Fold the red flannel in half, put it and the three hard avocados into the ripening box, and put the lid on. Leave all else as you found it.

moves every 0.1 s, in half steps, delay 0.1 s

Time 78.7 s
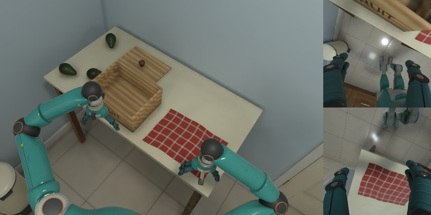C555 R548746340500600500403500522126t500425646i512574647m488574647e605722307 L445744395500600500597500478126t500575645i512426647m488426647e381719373

hold
R500496500 L500494500
R500484500e498484498 L500482500e498484498
R500468500e498466496 L500468498e498466494
R498454498502500500500e498456494 L500456498502500500500e500456494
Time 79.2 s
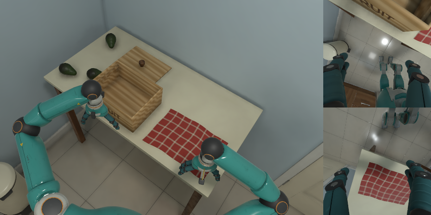C555 R548742340500600500403500522126t500425646i512574647m488574647e605718307 L445740395500600500597500478126t500575645i512426647m488426647e382715373

R498448498e496452496 L500446500e502452494
R500442500e494448498 L500440500e504448494
R502446500e496450496 L500446500e502452494
R500456500e496456494 L500456500e500456494
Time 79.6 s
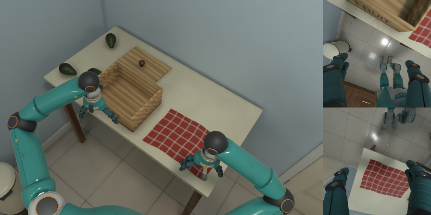C555 R548729340500600501403500522126t500425646i512574647m488574647e604707306 L445728395500600501597500478126t500575645i512426647m488426647e383704371

R500458500e496458494 L500458500e498458494
R500460500e498458494 L500460500502500500500e498460494
R500466498e496464494 L500464498e503464492
R500468500e496466494 L500466500e501466492
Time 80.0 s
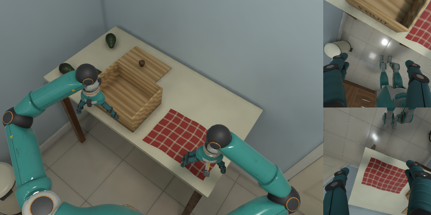C555 R548721340500600501403500522126t500425646i512574647m488574647e603699305 L445719395500600502597500478126t500575645i512426647m488426647e383695370

R500468500e496466494 L500470502e503468492
R500474502e497470492 L500476502498500500500e503472492
R500486502e497472488 Le501474490
R500498502498500500500 L500502502498500500500
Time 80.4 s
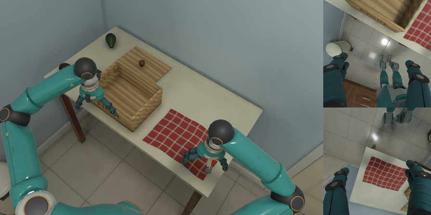C555 R548715340500600501403500522126t500425646i512574647m488574647e603692303 L445714395500600501597500478126t500575645i512426647m488426647e383689368

hold
hold
hold
hold
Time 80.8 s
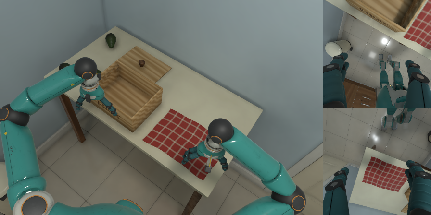C555 R548716340500600500403500522126t500425646i512574647m488574647e603692303 L445715395500600500597500478126t500575645i512426647m488426647e383689368

B502500500
R500500500 B510499500
L502500502 B524499500
B539498500
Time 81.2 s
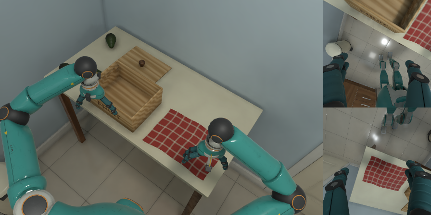C555 R549715343500600501403500522126t500425646i512574647m488574647e604692307 L446714398500600501597500478126t500575645i512426647m488426647e384689372

B550497500
B556497500
B558497500
B555497501
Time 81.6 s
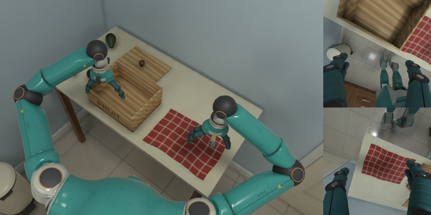C555 R556716368500600500403500522126t500425646i512574647m488574647e611692330 L453715423500600500597500478126t500575645i512426647m488426647e391689395

B547497501
R500498498 B536498500
B522499500
B508500500
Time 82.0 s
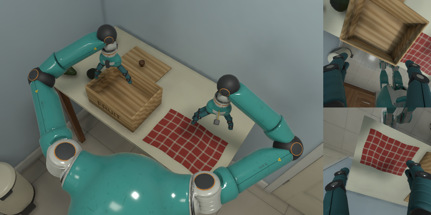C555 R561716385500600499403500522126t500425646i512574647m488574647e615692346 L457715439500600500597500478126t500575645i512426647m488426647e396689411

hold
hold
hold
hold
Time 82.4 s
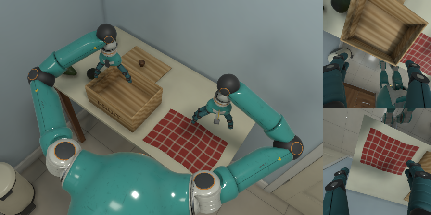C555 R560716383500600500403500522126t500425646i512574647m488574647e615692346 L457714438500600500597500478126t500575645i512426647m488426647e396689411

hold
hold
R500500500t500501500i500499500m500499500 L502500496t500499500i500501500m500501500
R506504502500502500500t500509500i500491500m500491500 L513502489500502500500t500491500i500509500m500509500e502490500
